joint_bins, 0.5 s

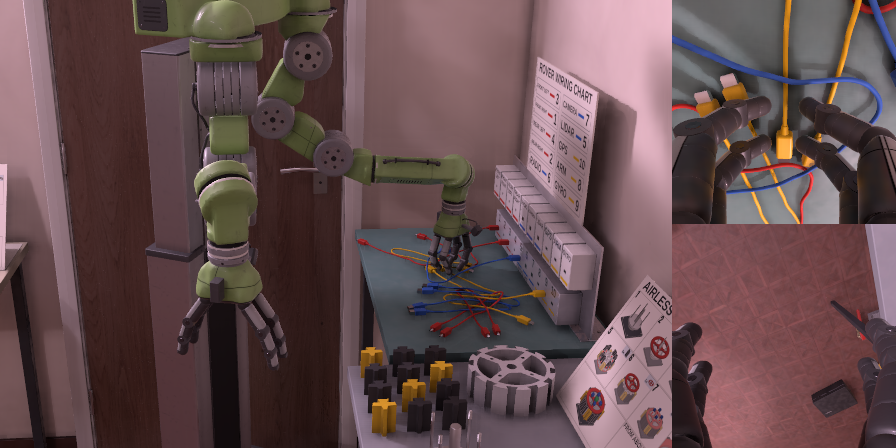R joints 63 5 75 39 105 165 38, 297 -618 265, 0 0 -100, 100 7 0, 126, tips 18 -74 147, 18 74 147, -18 74 147, -18 -74 147. L joints 23 -29 73 43 33 -106 71, 413 342 23, -1 1 -100, -49 -87 0, 21, tips 18 19 147, 18 -18 146, -18 -19 147, -18 18 147. Torso joints 822. Base. Camera 847 -1629 918, -33 87 -37, 93 36 1

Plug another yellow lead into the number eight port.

128 128 128 128 128 128 128 255 128 128 128 128 128 128 128 128 128 128 128 128 129 129 124 127 126 133 125 43 128 128 128 128 128 128 128 128 128 128 128 128 128 128 128 128
